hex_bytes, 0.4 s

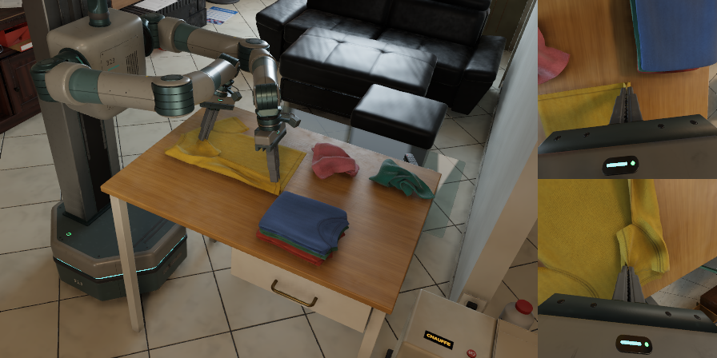R -156 934 1401, -28 94 -19, -78 -34 -52, 2. L 86 905 1160, 17 97 -15, -39 -8 -92, 3. Base. Camera 1728, 5 62 78, 100 -7 0

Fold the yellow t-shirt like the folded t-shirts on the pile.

800800800800800800FFF7F26A88717AA7587FFF52800800800
